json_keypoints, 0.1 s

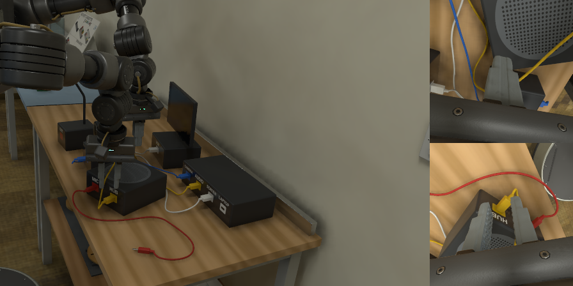R 499 -143 111, -4 9 -100, -97 -25 2, 24. L 526 61 143, 0 0 -100, -85 -53 0, 0. Base. Camera 740 -1081 635, 1 93 -38, 99 4 12
{"right": {"points": [504.0, -153.9, 230.2, 520.6, -138.0, 110.4, 478.1, -148.7, 111.2]}, "left": {"points": [526.2, 60.7, 263.0, 517.7, 55.8, 143.0, 534.7, 66.3, 143.1]}, "base": [0.0, 0.0, 0.000]}

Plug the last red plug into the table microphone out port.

{"right": {"points": [538.5, -179.3, 231.4, 545.8, -158.5, 111.4, 510.5, -184.4, 112.8]}, "left": {"points": [526.9, 61.0, 252.8, 518.6, 56.0, 132.7, 535.9, 66.6, 132.8]}, "base": [0.1, 0.0, 0.001]}
